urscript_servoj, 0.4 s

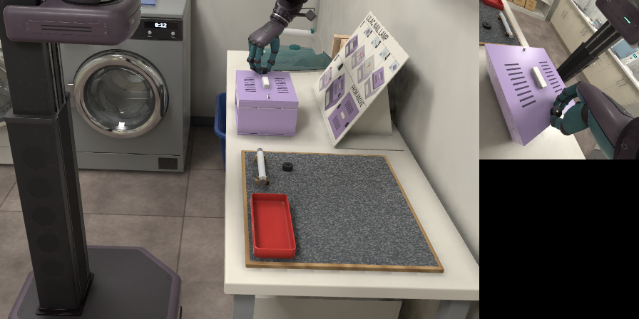R joints -12 85 48 54 134 -96 18, 490 253 123, 0 0 -100, -82 -57 0, 19, tips 17 30 124, 23 65 125, 6 64 125, -10 40 64, -21 39 58. Torso joints 878. Base. Camera 369 -1260 685, 4 86 -50, 100 -1 5
servoj([-0.2174, 1.4889, 0.8421, 0.9358, 2.3429, -1.6710, 0.3153])
rq_move(204)
set_thumb([0.017, 0.030, 0.124])
set_index([0.023, 0.065, 0.125])
set_middle([0.006, 0.064, 0.125])
set_ring([-0.010, 0.040, 0.064])
set_little([-0.021, 0.039, 0.058])
set_torso([0.878])
set_base([0.000, 0.000, 0.0000])

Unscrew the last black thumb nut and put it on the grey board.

servoj([-0.2879, 1.3659, 0.7710, 1.2670, 1.9068, -1.5358, -0.2611])
rq_move(246)
set_thumb([0.016, 0.050, 0.118])
set_index([0.022, 0.054, 0.122])
set_middle([0.006, 0.055, 0.122])
set_ring([-0.010, 0.040, 0.061])
set_little([-0.020, 0.040, 0.055])
set_base([0.000, 0.000, -0.0002])
